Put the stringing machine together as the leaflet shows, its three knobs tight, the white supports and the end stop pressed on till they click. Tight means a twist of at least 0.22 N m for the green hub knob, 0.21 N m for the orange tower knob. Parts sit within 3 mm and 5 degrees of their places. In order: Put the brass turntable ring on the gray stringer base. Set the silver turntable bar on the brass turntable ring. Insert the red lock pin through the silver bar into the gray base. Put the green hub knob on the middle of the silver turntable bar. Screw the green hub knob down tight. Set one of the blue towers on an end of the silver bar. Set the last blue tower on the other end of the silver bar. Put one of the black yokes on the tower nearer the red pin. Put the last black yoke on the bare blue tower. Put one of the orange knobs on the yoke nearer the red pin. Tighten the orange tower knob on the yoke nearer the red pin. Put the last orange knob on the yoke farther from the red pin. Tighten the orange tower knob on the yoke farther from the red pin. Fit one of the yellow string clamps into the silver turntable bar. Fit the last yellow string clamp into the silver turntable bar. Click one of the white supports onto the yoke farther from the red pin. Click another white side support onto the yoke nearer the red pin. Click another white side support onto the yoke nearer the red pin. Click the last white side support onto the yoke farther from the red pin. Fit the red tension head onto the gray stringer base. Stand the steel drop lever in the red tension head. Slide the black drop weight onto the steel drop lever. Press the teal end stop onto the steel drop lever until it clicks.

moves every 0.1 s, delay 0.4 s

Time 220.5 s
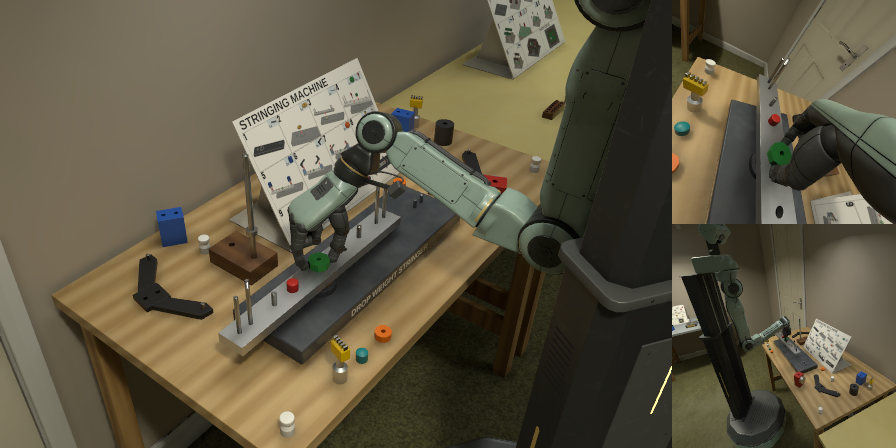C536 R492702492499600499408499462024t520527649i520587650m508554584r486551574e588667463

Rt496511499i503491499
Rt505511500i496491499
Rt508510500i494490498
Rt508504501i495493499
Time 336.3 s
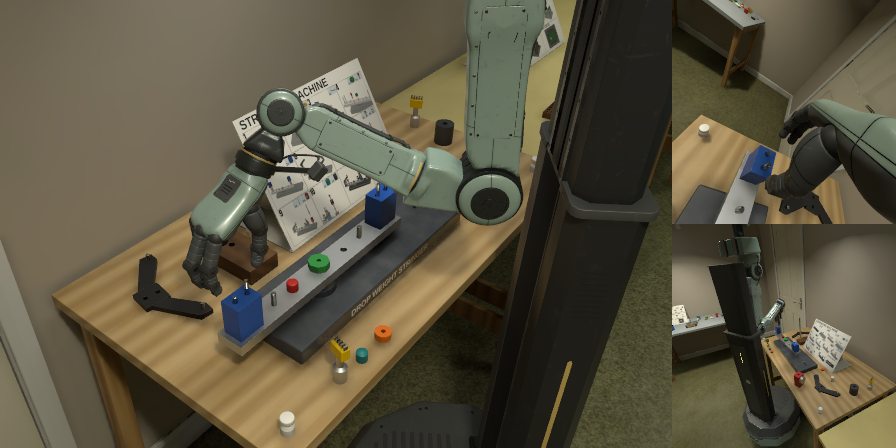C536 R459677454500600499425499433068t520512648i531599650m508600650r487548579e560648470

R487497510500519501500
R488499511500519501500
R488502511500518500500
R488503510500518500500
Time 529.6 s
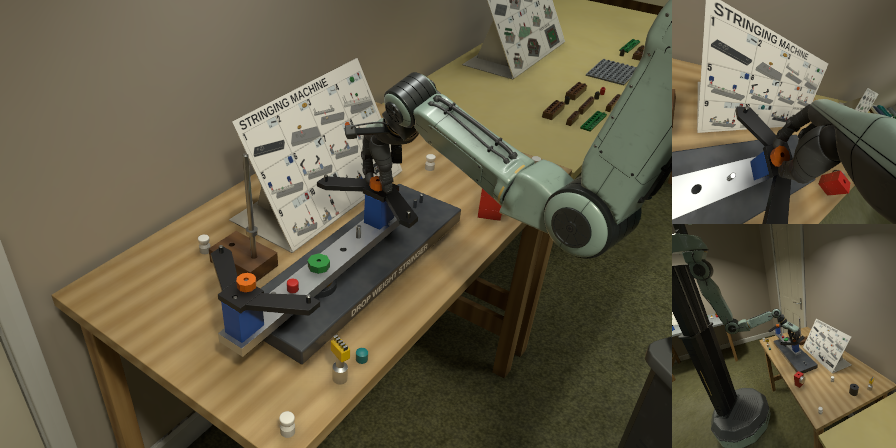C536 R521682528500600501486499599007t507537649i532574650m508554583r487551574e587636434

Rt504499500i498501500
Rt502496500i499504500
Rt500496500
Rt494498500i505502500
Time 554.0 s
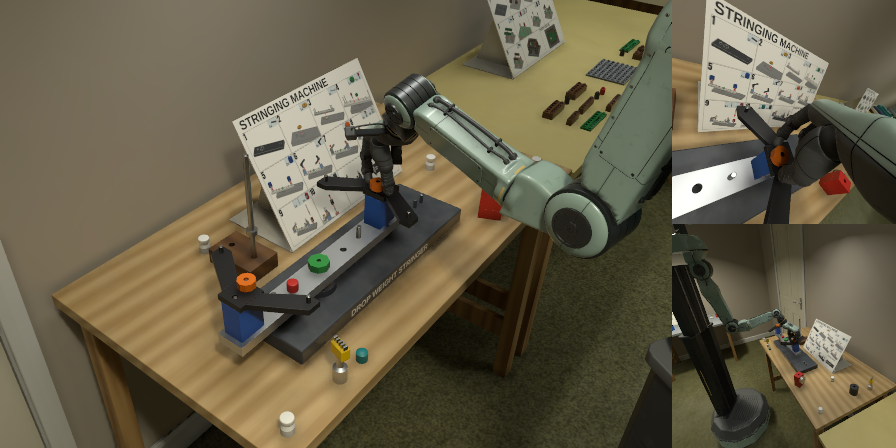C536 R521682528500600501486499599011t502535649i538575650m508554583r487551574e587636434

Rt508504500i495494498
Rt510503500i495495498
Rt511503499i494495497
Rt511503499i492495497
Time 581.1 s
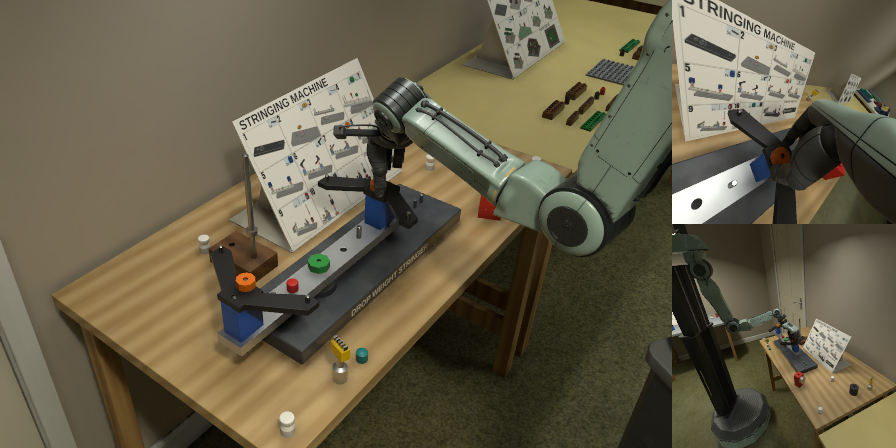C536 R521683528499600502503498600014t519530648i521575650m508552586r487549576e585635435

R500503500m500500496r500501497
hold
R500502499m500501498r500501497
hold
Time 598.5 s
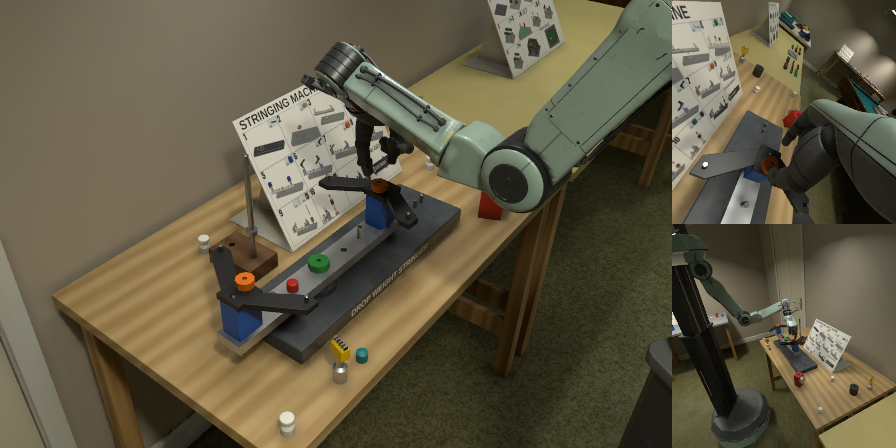C536 R522671528500600500573500568027t520524648i520588650m508552589r486548580e567627448

R501493501500495500500
R501496501500497500500
R500499500500498500500
hold
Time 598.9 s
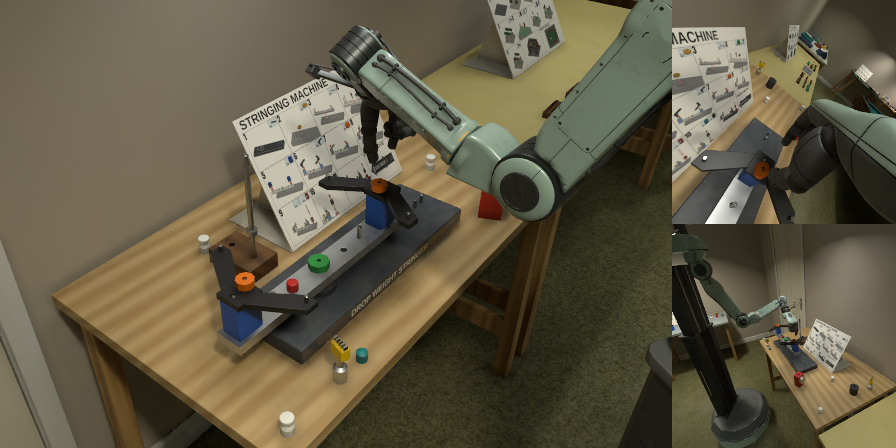C536 R523664529500600500559500581027t520524648i520588650m508552589r486548580e570629446

R500500500
hold
hold
B501500495
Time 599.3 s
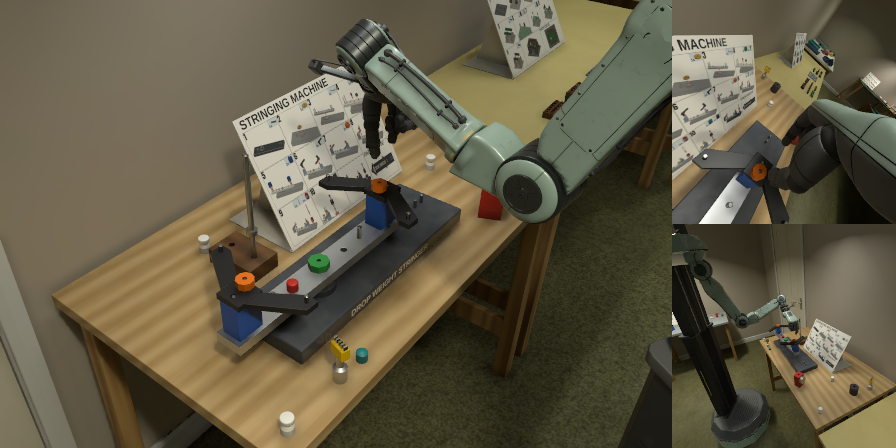C536 R523662529500600500554500584027t520524648i520588650m508552589r486548580e571630446

B503500487
B505500478
R501500501 B506500470
B508500462
R501500501 B510500455
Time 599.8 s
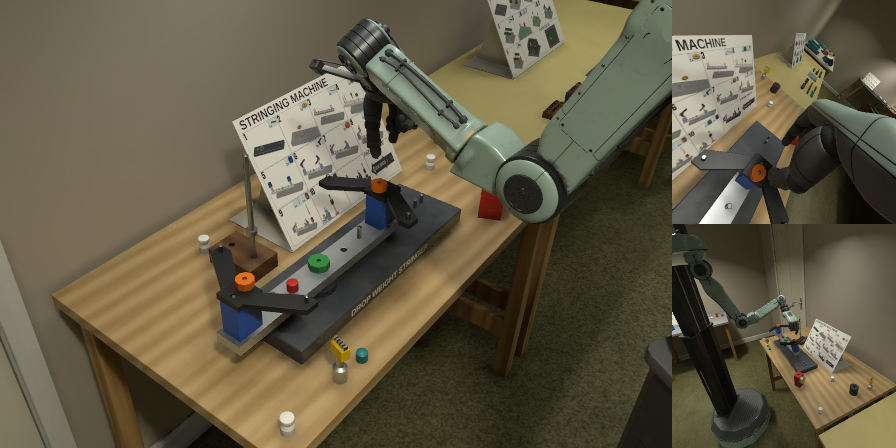C536 R524662530500600500555500583027t520524648i520588650m508552589r486548580e571630446

R501500501 B511499449
B512499443
B513499440
R501500500 B514499437
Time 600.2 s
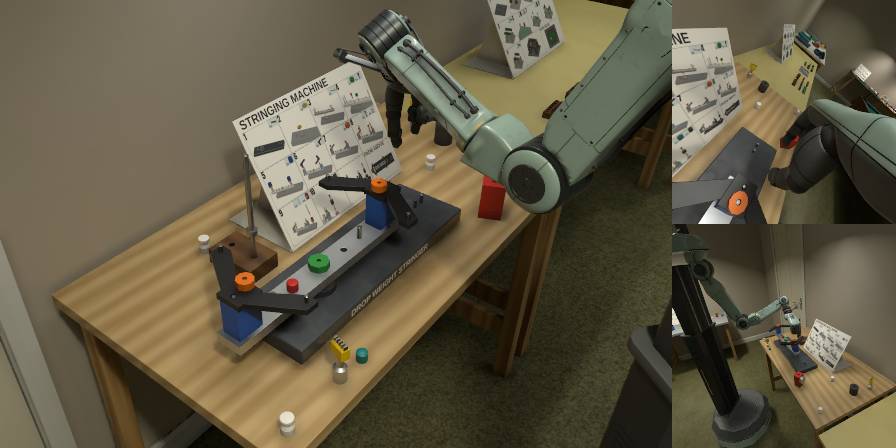C536 R537662541500600500563500578027t520524648i520588650m508552589r486548580e575630451

B515499435
B515499435
B514499436
B513499438
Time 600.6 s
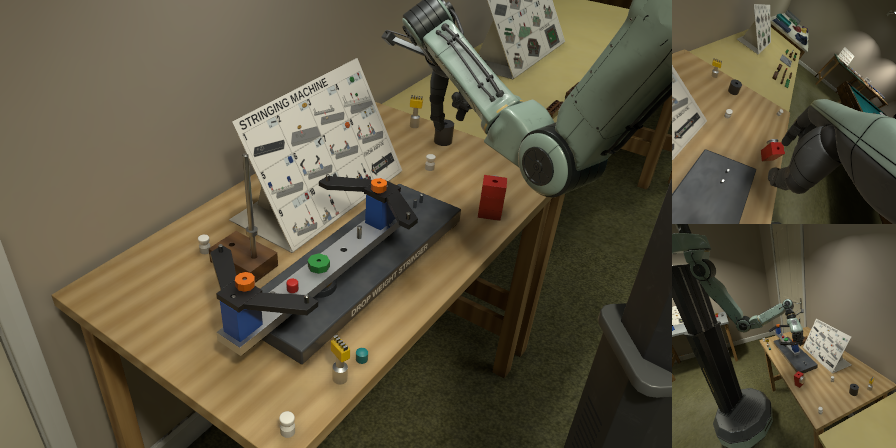C536 R565662559500600500577500563027t520524648i520588650m508552589r486548580e585630464

B513499441
B512499446
B511499451
B509499457
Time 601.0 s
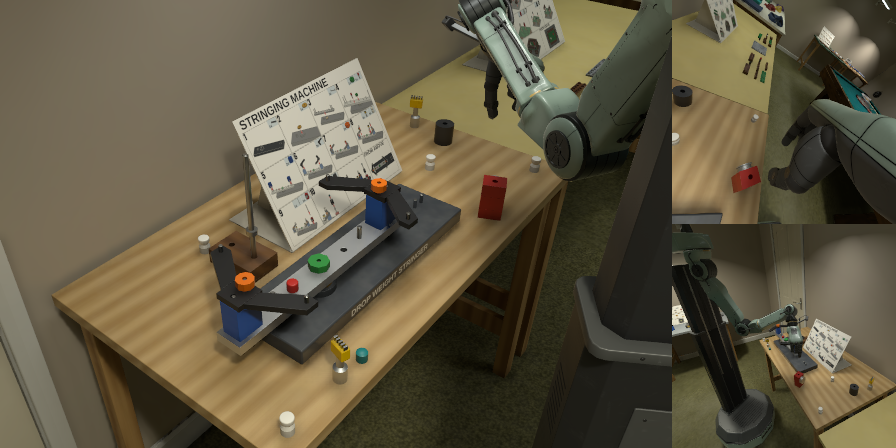C536 R592662569500600500587500549027t520524648i520588650m508552589r486548580e594630471

B507500465
B506500473
R498499499 B504500481
B502500490
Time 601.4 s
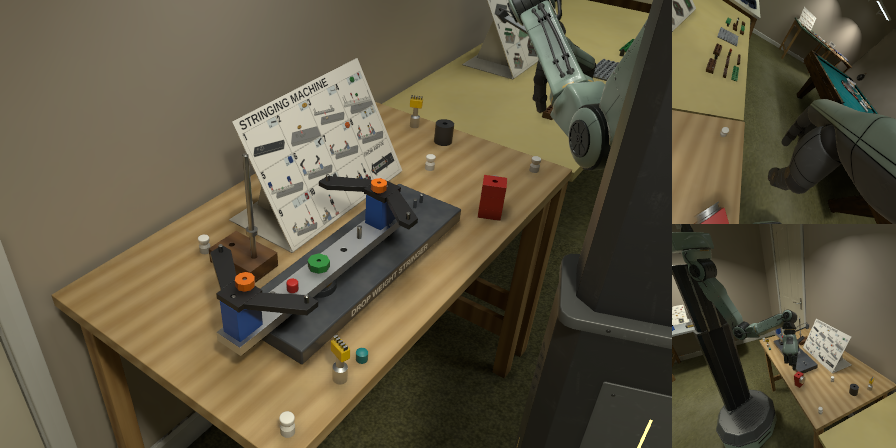C536 R619662574500600500594500534027t520524648i520588650m508552589r486548580e605630478

B501500499
R499500500 B503500509
B505500520
B508500531
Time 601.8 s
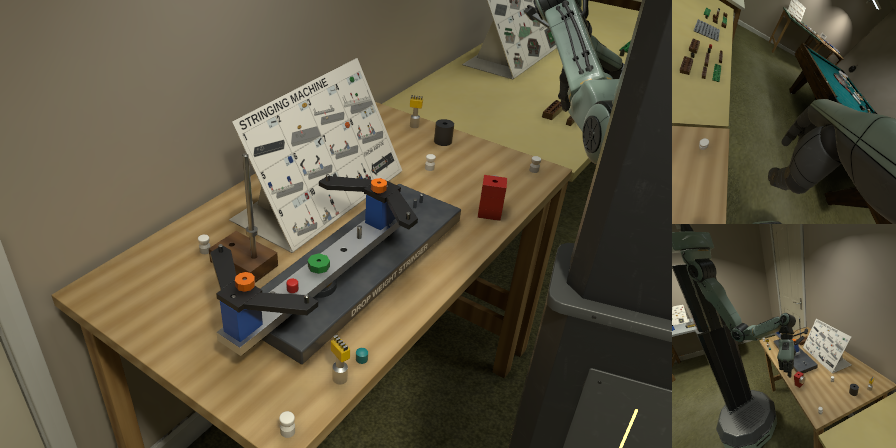C536 R631662575499600500596500527027t520524648i520588650m508552589r486548580e611630480

R499501501 B511500540
B513500548
R499500501 B514501554
B516501559
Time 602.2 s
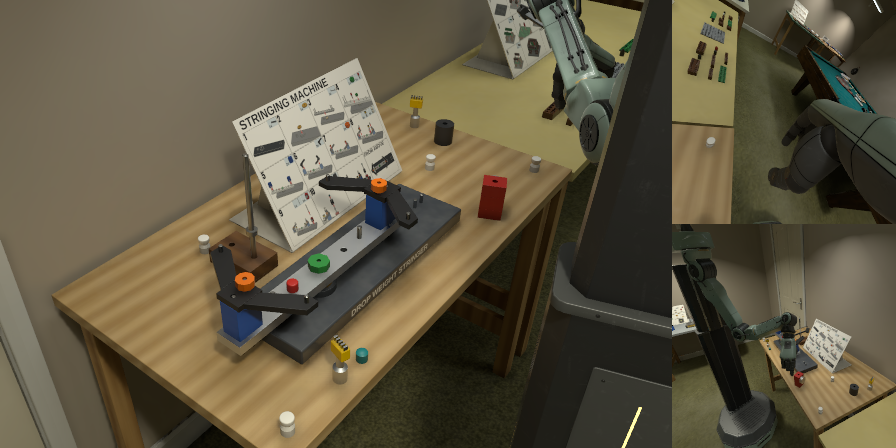C536 R625662577500600501595500531027t520524648i520588650m508552589r486548580e610630481

B517501562
B517501563
B517501563
R499500499 B517501561
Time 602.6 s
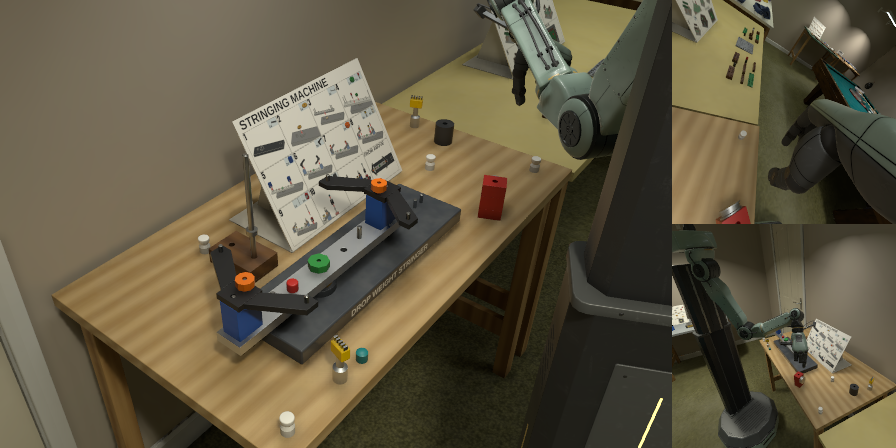C536 R600662584500600500588500547027t520524648i520588650m508552589r486548580e601629488

B516501557
B514501552
R501500500 B512500545
B510500537
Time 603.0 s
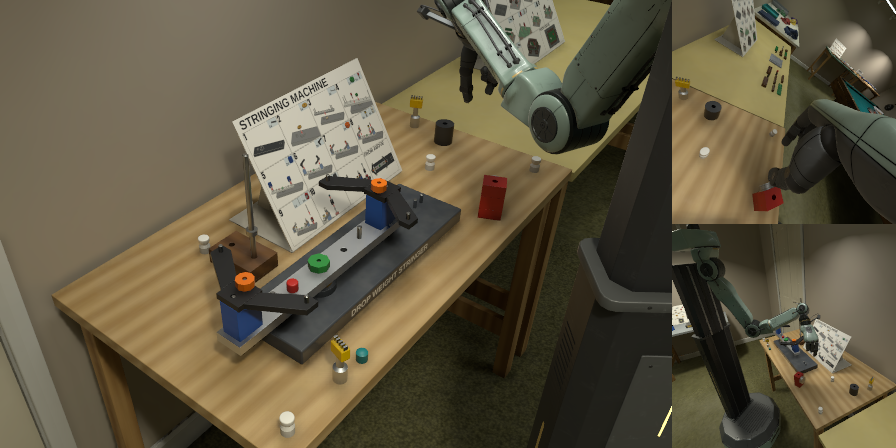C536 R571662587500600500578500563027t520524648i520588650m508552589r486548580e591629492

B508500528
R501499500 B505500518
R502499500 B502500508
hold
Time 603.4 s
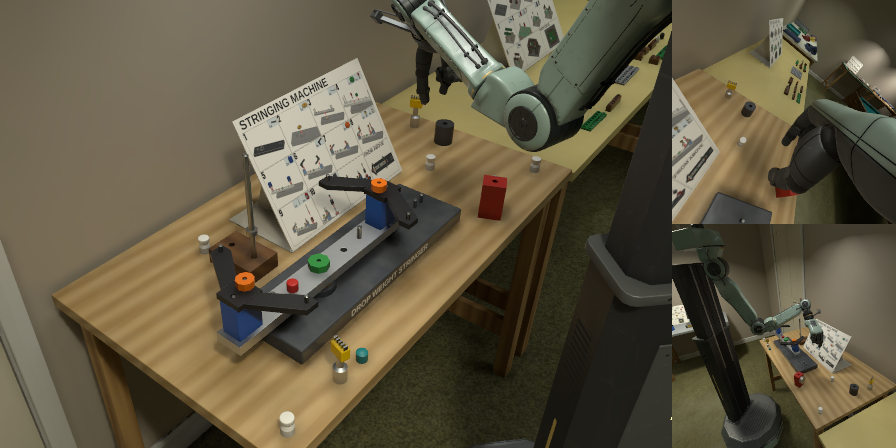C536 R552662586500600500569500572027t520524648i520588650m508552589r486548580e584630494

hold
R500500500
hold
hold
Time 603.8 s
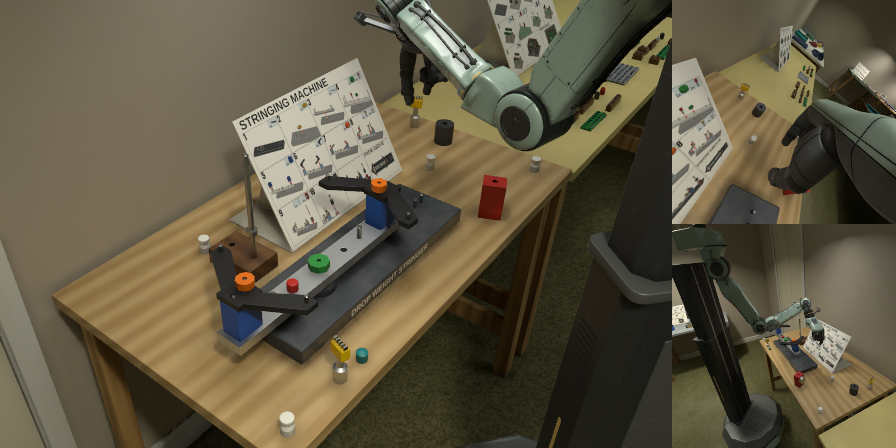C536 R545662585500600500566500575027t520524648i520588650m508552589r486548580e581630495

hold
hold
R501498503t500501500
R501496508500499501500t499500500i500501500
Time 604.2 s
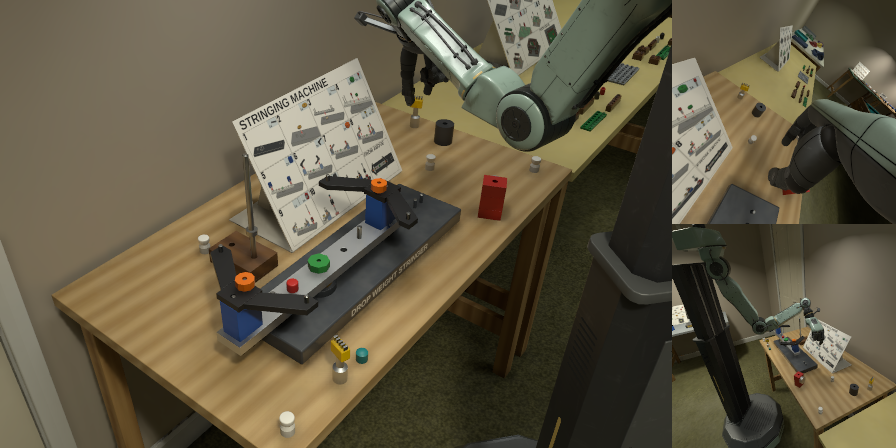C536 R545662585500600500566500575027t520524648i520588650m508552589r486548580e581630495

R502494515501497501500t500507499i500494499m500500499r500500499
R503491521501496502500t500501500i500500501m500500501r501500500
R505487529501494503500t500501500i500500501r501500500
R507483536502493503500t501509499i501491499m500500499r500500498
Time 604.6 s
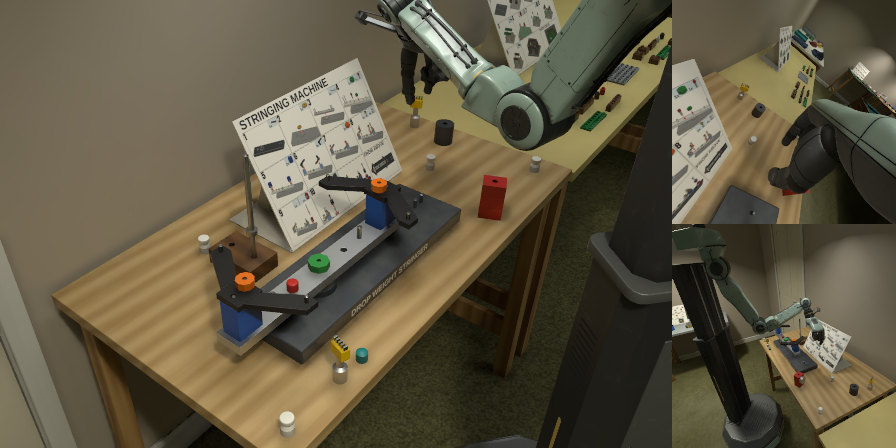C536 R545661586499600500566500575026t520525648i520588650m508552589r486548580e581629495

R507481540502493503500t500499501i500498500m500501500r499500500
R506480542502493503500t500497501
R506481543502492503500m500500501
R507481543502492504500
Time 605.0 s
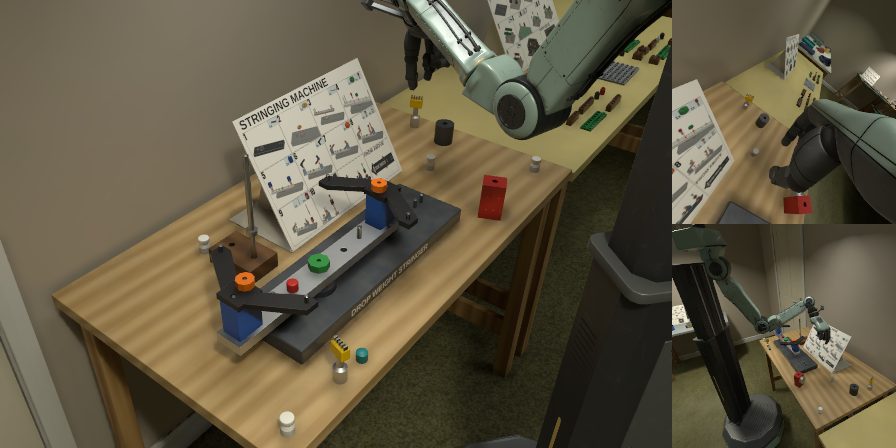C536 R547657596496600501560501580023t520527648i520587650m508552590r487548579e580627500

R507480542503492504500
R506480542503492504500
R505480542503492504500
R505479543503493503500
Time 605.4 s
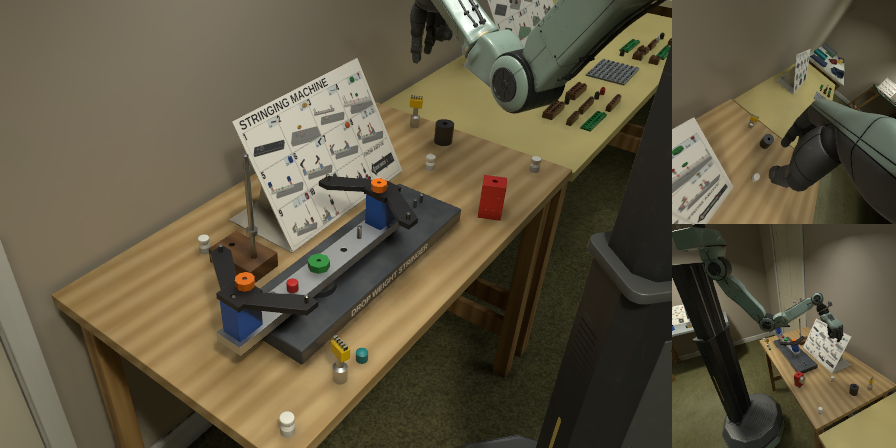C536 R549648615491600502550502587023t520527649i520586650m508552589r486548579e580622512

R505480543502493503500
R505480542502492504500
R506480542503492504500
R507480542503493504500
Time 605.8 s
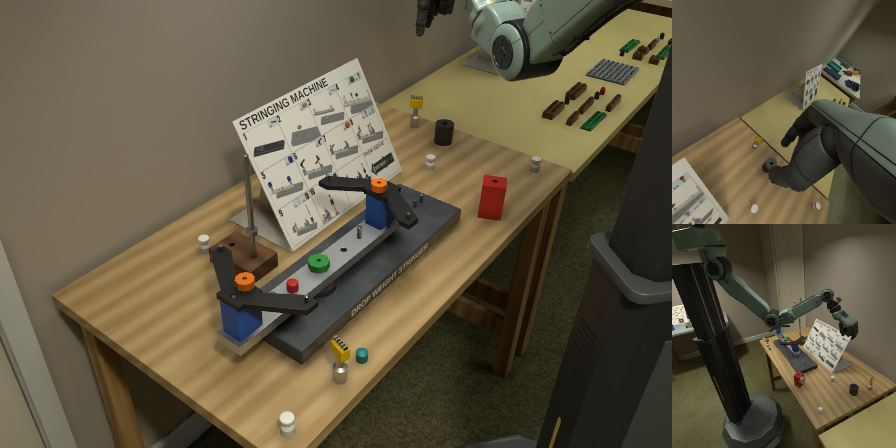C536 R552638636485599504538502593023t520526649i520586650m508552589r486548579e582611528

R506480541503493504500
R505482538503493504500
R504485531502494503500
R503487524502496502500
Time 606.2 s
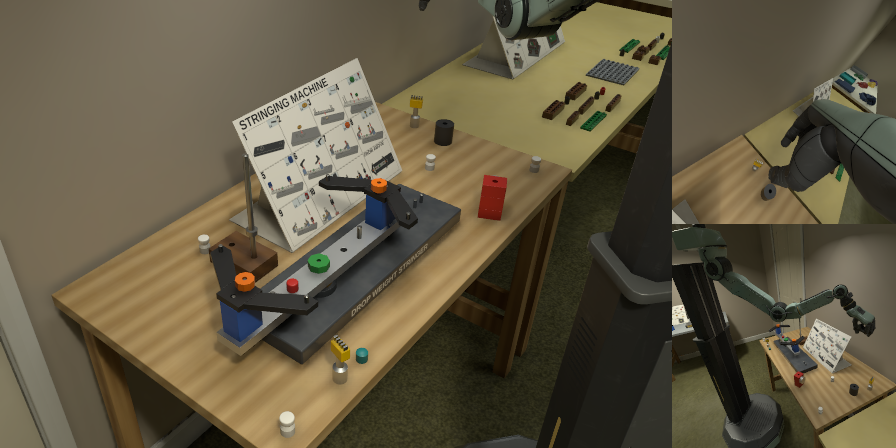C536 R553631652480598504528502596023t520526649i520586650m508552589r486548579e583601539

R501491516502497502500
R501495509
R500498504
hold
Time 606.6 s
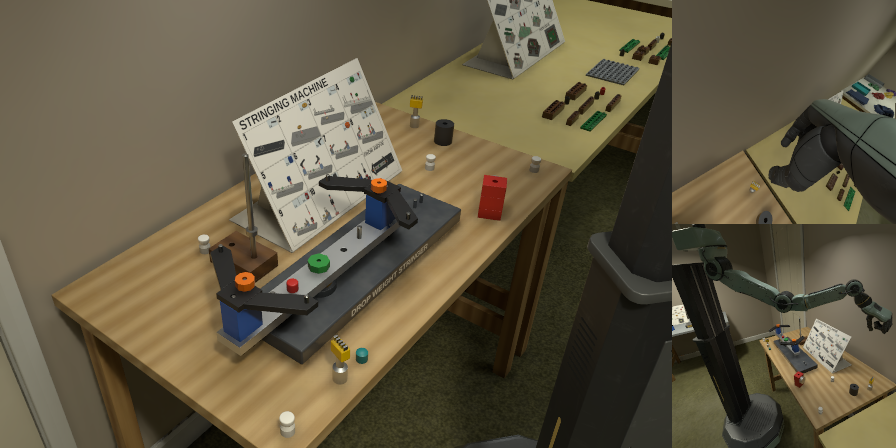C536 R555624668475597504518501598023t520526649i520586650m508552589r486548579e587584551

R500500500
R500500500
hold
hold
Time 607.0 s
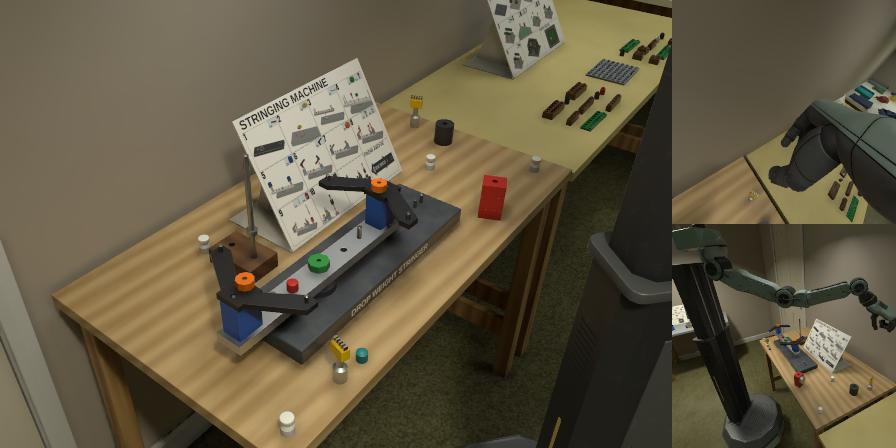C536 R556622671474596504516500599023t520526649i520586650m508552589r486548579e588577555

hold
R499500500
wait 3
R500501500
R500504500e500503500
